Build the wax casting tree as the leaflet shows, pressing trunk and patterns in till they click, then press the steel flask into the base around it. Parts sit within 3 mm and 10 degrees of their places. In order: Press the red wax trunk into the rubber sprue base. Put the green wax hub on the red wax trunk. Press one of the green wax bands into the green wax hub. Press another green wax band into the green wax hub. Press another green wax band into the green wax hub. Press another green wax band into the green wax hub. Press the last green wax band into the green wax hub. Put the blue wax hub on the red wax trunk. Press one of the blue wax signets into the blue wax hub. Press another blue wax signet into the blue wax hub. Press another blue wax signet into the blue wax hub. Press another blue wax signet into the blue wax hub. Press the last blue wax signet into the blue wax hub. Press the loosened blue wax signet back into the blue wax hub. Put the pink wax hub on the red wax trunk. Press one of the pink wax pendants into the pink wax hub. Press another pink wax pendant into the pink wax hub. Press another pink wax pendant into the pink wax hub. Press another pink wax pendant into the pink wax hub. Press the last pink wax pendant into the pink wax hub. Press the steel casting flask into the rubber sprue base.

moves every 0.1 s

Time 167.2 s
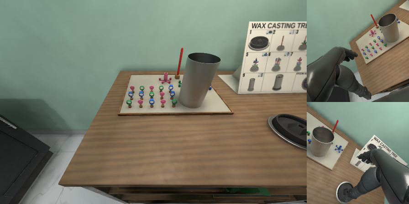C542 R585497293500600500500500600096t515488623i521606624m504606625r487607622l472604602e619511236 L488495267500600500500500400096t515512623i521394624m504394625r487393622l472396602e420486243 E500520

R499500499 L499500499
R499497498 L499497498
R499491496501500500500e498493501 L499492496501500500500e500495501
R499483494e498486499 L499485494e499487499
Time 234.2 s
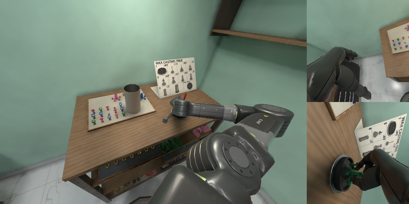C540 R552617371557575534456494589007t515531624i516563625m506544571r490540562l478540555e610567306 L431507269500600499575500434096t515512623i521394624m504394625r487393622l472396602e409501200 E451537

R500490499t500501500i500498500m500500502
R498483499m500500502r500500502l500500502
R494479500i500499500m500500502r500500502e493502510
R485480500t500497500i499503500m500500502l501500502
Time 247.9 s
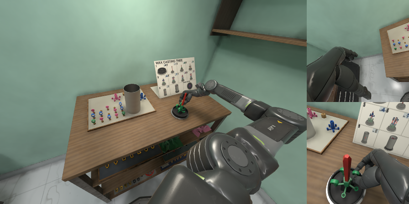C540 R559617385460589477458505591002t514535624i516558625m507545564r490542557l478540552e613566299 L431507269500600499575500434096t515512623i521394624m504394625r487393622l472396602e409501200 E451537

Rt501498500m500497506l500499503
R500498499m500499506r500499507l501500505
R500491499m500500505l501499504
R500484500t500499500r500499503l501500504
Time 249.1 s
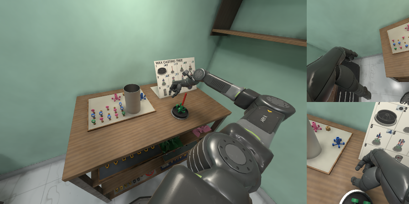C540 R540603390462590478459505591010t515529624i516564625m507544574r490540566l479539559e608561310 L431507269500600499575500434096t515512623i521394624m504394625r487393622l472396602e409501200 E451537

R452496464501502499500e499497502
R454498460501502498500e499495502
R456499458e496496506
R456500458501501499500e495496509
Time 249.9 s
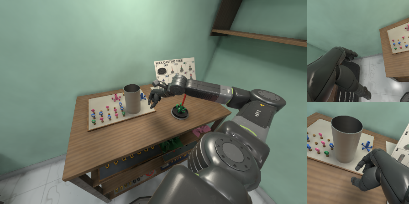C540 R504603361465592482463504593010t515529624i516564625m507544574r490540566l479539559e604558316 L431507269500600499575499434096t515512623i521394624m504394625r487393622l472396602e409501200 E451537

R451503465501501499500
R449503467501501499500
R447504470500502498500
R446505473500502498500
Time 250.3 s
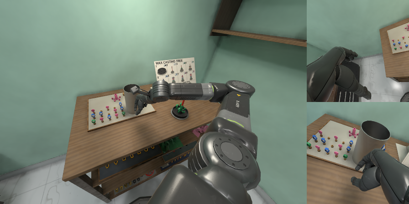C540 R481605348467593484466504594010t515529624i516564625m507544574r490540566l479539559e589558330 L431507269500600499575500434096t515512623i521394624m504394625r487393622l472396602e409501200 E451537

R444505477500502498500e430499541
R443506481501502499500e429498535
R442506485501501499500
R442507489501501499500
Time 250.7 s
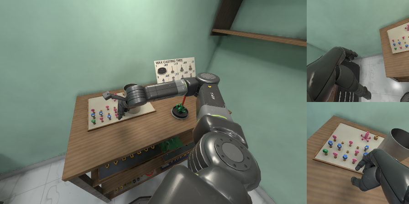C540 R462607341469594485467504594010t515529624i516564625m507544574r490540566l479539559e563557344 L431507269500600499575499434096t515512623i521394624m504394625r487393622l472396602e409501200 E451537

R442506494
R442508498
R442509502e439503502
R443510506
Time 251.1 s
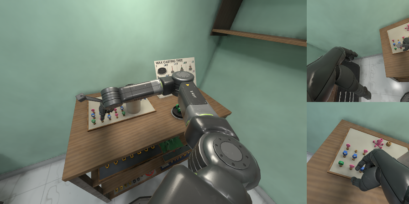C540 R436611341469594485468505595010t515529624i516564625m507544574r490540566l479539559e538558347 L431507269500600499575500434096t515512623i521394624m504394625r487393622l472396602e409501200 E451537

R450511509
R459513510
R474514508
R489515504
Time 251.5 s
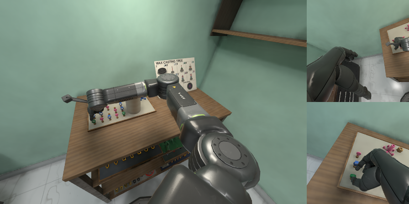C540 R422616345469594485468504595010t515529624i516564625m507544574r490540566l479539559e523561346 L431507269500600499575500434096t515512623i521394624m504394625r487393622l472396602e409501200 E451537

R498511501
hold
hold
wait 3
R502500499
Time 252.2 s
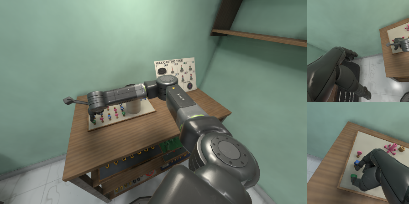C540 R421618345469594485468504595010t515529624i516564625m507544574r490540566l479539559e522563346 L431507269500600499575500434096t515512623i521394624m504394625r487393622l472396602e409501200 E451537

hold
hold
hold
R500507498
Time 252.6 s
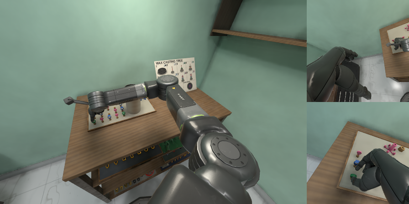C540 R422618345469594485468504595010t515529624i516564625m507544574r490540566l479539559e523563346 L431507269500600499575500434096t515512623i521394624m504394625r487393622l472396602e409501200 E451537

R499514497500501499500e492505498
R499518497e492506498
R499514498500500500500
R500509498
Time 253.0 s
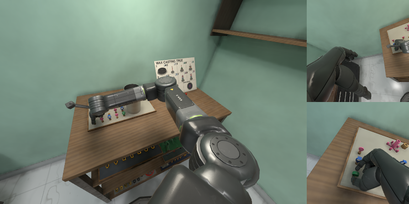C540 R421624345469594485468505595010t515529624i516564625m507544574r490540566l479539559e521564345 L431507269500600499575500434096t515512623i521394624m504394625r487393622l472396602e410501200 E451537

hold
R501501499
Rt500503500i500498500
Rt500505500i500496500
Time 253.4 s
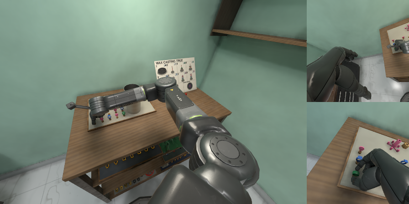C540 R422625345469594485468504595008t515531624i516563625m507544574r490540566l479539559e522565345 L431507269500600499575500434096t515512623i521394624m504394625r487393622l472396602e410501200 E451537

hold
Rt500504500i500496500
R500499498t500504500i500496500
Ri501496500
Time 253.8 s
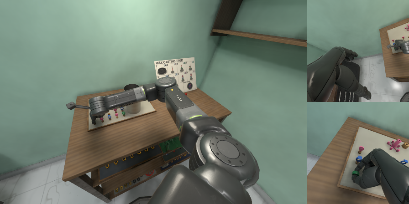C540 R422625345469594485468504595000t515536624i516558625m507544574r490540566l479539559e522565345 L431507269500600499575500434096t515512623i521394624m504394625r487393622l472396602e410501200 E451537

Rt500504500i501495500
Rt500504500i501496500
Rt500504500i500495500
Rt500504500i500496500
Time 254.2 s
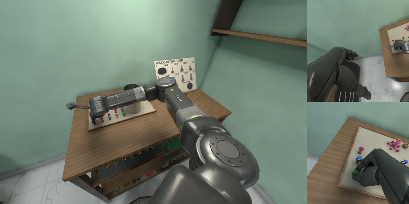C540 R421625345469594485468504595000t515540625i516554626m507544574r490540566l479539559e521565345 L431507269500600499575500434096t515512623i521394624m504394625r487393622l472396602e410501200 E451537

Rt500502499i500497499
Rt501508497i502492497m500500498r500500498l500500499
Rt501514494i502487494m500500497r500500497l501500497
Rt502517494i502489495m500500497
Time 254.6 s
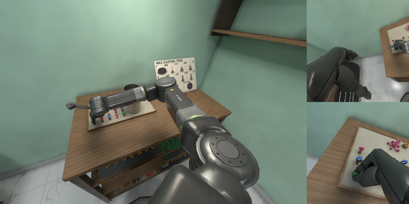C540 R421625345469594485468504595000t514538625i517550625m507544571r490540564l479539557e521565345 L431507269500600499575500434096t515512623i521394624m504394625r487393622l472396602e410501200 E451537

R501499498t502516494i502491495m500500497r500500497l501501497
R501492498m500500497r500500497
R501484498t503519494i502488495m500500497l500500498
R500480499t502516495i502485495m500500497r500500497l500500498
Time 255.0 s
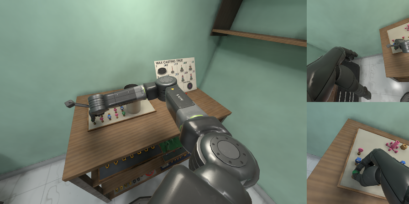C540 R422621345469594485468504595000t515542624i518552625m507544568r491540561l479540555e522564345 L431507269500600499575500434096t515512623i521394624m504394625r487393622l472396602e409501200 E451537

R500482499m500500497l500500498
R500489499m500500497r499500497l500501498
Ri498487494m500500497l500501498
Rt506517494m500501498r500501498
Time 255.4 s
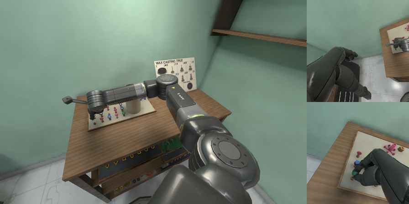C540 R421617345469594485468504595000t511541624i518549625m507544564r490540558l479541552e522562346 L431507269500600499575500434096t515512623i521394624m504394625r487393622l472396602e409501200 E451537

Ri499488495l500501499
hold
Rt508517494m500501499r500501499l500501499
R501498498
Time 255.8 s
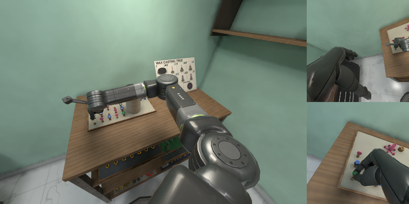C540 R421617345469594485468504595000t512540624i517550625m507545563r490542556l478542551e522562346 L431507269500600499575500434096t515512623i521394624m504394625r487393622l472396602e409501200 E451537

R503488498
R507475499500499500500i502488495r499501499e504487501
R516462501499499499500
R527455502498498499500
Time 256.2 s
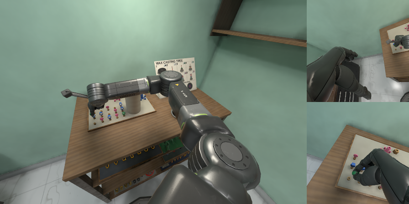C540 R425607345470594484467505594000t513541624i520550625m507545562r490543556l478542551e525558346 L431507269500600499575500434096t515512623i521394624m504394625r487393622l472396602e409501200 E451537

R536454505498497499500
R541457508498497499500
R545462511498497499500
R547466513498497499500t508516494i500487495e546490498
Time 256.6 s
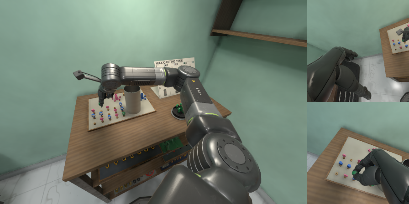C540 R442591349471594481464508593000t513542624i520550625m507545562r490543556l478542551e541552347 L431507269500600499575499434096t515512623i521394624m504394625r487393622l472396602e409501200 E451537

R550469515498497499500e547493495
R551473516498497499500e545495492
R552476518i497486494
R553481520499498499500
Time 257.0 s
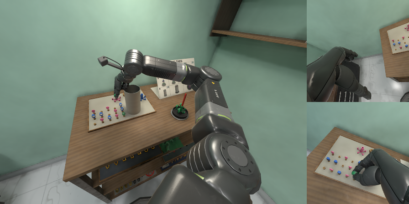C539 R461582356472594478461510592000t514540625i518550625m507545562r490543556l478542551e561550344 L431508269500600499575500434096t515512623i521394624m504394625r487393622l472396602e409501200 E451537

R554485521498497499500t509518493i499487494
R554487522498497499500i502490496
R554490522498497499500
R554493522498497499500
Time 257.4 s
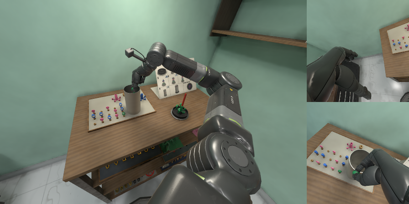C539 R482577365474593474457513590000t515541624i517551625m507545562r490543556l478542551e578553337 L431508269500600499575499434096t515512623i521394624m504394625r487393622l472396602e409501200 E451537

R554495523498497499500
R555498524499497499500
R555501523499498499500
R555504523499498498500e518509486
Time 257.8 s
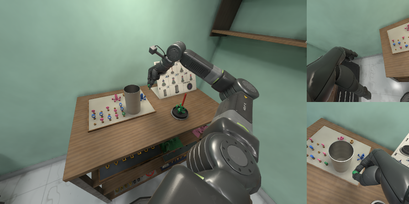C539 R504577375476593472455515588000t515541624i517551625m507545562r490543556l478542551e590556329 L431508269500600499575500434096t515512623i521394624m504394625r487393622l472396602e409501200 E451537

R555506523499498498500e515508488
R554508523499498499500e513508489
R555509522e513505489
R554512520e511505490
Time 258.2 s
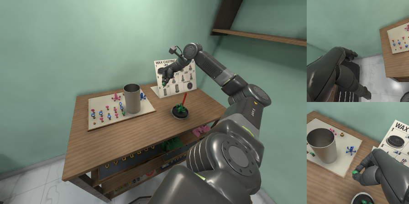C540 R526579383478593470453517587000t515541624i517551625m507545562r490543556l478542551e598558323 L431507269500600499575500434096t515512623i521394624m504394625r487393622l472396602e409501200 E451537

R554515519e510504490
R554518518e508504492
R554521516e507504492
R553524512e507504493
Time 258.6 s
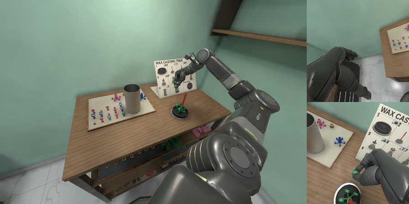C540 R546586391478593470453517587000t515541624i517551625m507545562r490543556l478542551e602561317 L431507269500600499575500434096t515512623i521394624m504394625r487393622l472396602e409501200 E451537

R551528506
R549532499
R541535487
R530535476
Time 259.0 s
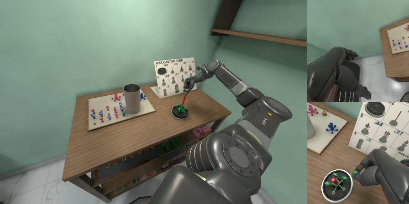C540 R564599389478593470453517587000t515541624i517551625m507545562r490543556l478542551e607563310 L431507269500600499575500434096t515512623i521394624m504394625r487393622l472396602e409501200 E451537

R514534468t507518493i502488495
R503531466e514510473
R498528475e508509484
R498522488
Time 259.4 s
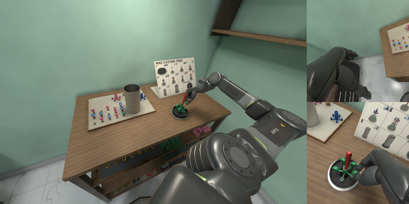C540 R566611379478593470453517587000t515541624i518551625m507545562r490543556l478542551e613567299 L431507269500600499575500434096t515512623i521394624m504394625r487393622l472396602e409501200 E451537

R499514497
hold
hold
hold
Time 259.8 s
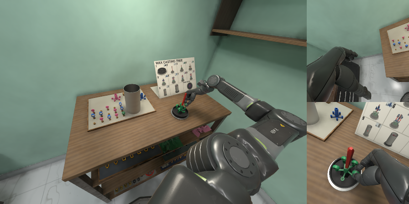C540 R566614379478593470453517587000t515542624i518551625m507545562r490543556l478542551e613567298 L431507269500600499575500434096t515512623i521394624m504394625r487393622l472396602e409501200 E451537

hold
hold
R501500498500502501500
R501500498500505502500
R501500498501508502500
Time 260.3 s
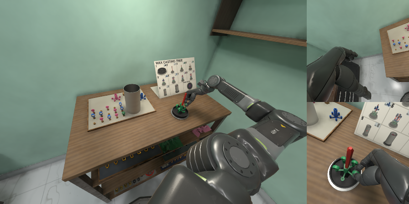C540 R566614379476592471455516588000t515542624i518551625m507545562r490543556l478542551e614567297 L431507269500600499575500434096t515512623i521394624m504394625r487393622l472396602e409501200 E451537

R501499498501509503500
R500499498501508503500
R500500498501506502500
R500500498501504501500
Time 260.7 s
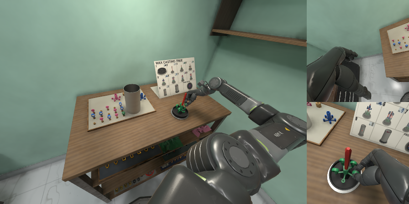C540 R566614379470592475464514592000t515542624i518551625m507545562r490543556l478542551e615568294 L431507269500600499575500434096t515512623i521394624m504394625r487393622l472396602e409501200 E451537

hold
hold
R500500498501502499500
R500499497503505499500
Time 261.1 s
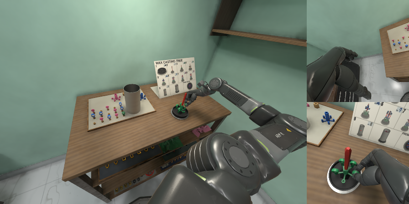C540 R566614379469592476466513593000t515542624i518551625m507545562r490543556l478542551e615568293 L431507269500600499575500434096t515512623i521394624m504394625r487393622l472396602e409501200 E451537

R500499497504506499500
R500498497504505499500
R500499498
hold
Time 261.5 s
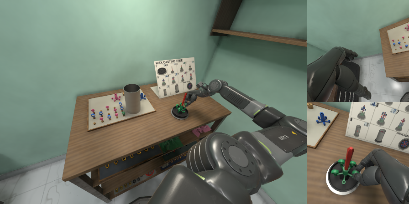C540 R565614379469593482473509596000t515542624i518551625m507545562r490543556l478542551e616567290 L431507269500600499575500434096t515512623i521394624m504394625r487393622l472396602e409501200 E451537

R501500499500501500500
R500500499
hold
hold
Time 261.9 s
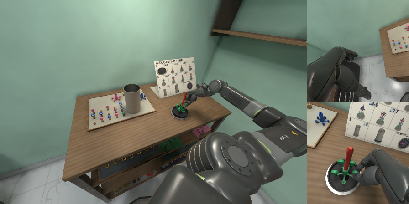C540 R566614379469593482474510596000t515542624i518551625m507545562r490543556l478542551e616567290 L431507269500600499575500434096t515512623i521394624m504394625r487393622l472396602e409501200 E451537

hold
R501502499500500501500
R501505499499501502500
R501507499
R501508498
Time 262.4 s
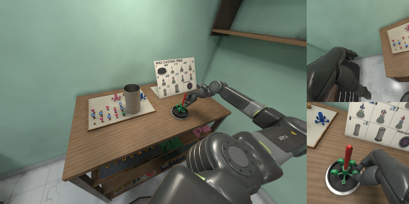C540 R566615379468593482474510596000t515542624i518551625m507545562r490543556l478542551e616568290 L431507269500600499575500434096t515512623i521394624m504394625r487393622l472396602e409501200 E451537

R500508498
R501508497
R500505498
hold
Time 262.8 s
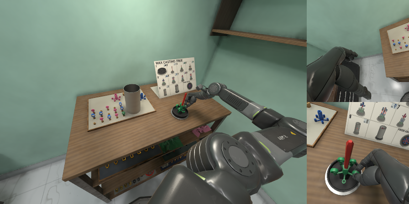C540 R566618379467593482474510596000t515541624i518551625m507545562r490543556l478542551e616568290 L431507269500600499575500434096t515512623i521394624m504394625r487393622l472396602e409501200 E451537

R500501498
R500498498e499503504
Re499502504
hold
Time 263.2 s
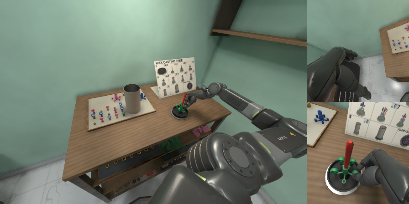C540 R566617379467593482474510596000t515542624i518551625m507545562r490543556l478542551e616569290 L431507269500600499575499434096t515512623i521394624m504394625r487393622l472396602e409501200 E451537

hold
hold
hold
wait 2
R500499498
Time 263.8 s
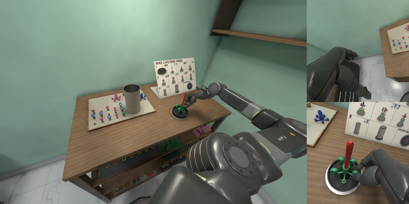C540 R566618379467593482474510596000t515542624i518551625m507545562r490543556l478542551e616569290 L431507269500600499575500434096t515512623i521394624m504394625r487393622l472396602e409501200 E451537

hold
hold
hold
Rt503509497i500494498
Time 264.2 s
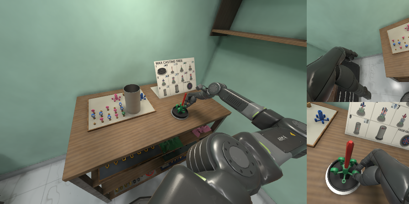C540 R566617378467593482474510596000t515542624i518551625m507545562r490543556l478542551e616569290 L431507269500600499575500434096t515512623i521394624m504394625r487393622l472396602e409501200 E451537

Rt499500500i500499500
Rt500499500i500501500
Rt501499500i500501500
Rt502499500i500502500
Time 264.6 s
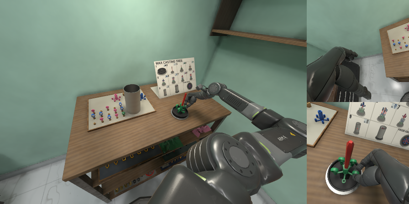C540 R566617378467593482474510596000t514539625i518553626m507545562r490543556l478542551e616569290 L431507269500600499575500434096t515512623i521394624m504394625r487393622l472396602e409501200 E451537

Rt501498500i500503500
Rt501493499i499509499m500499504r500500503l500498503
Rt500494500i498510499m500499506r500499503l500499503
Ri498506500m500500506r500498507l501498506
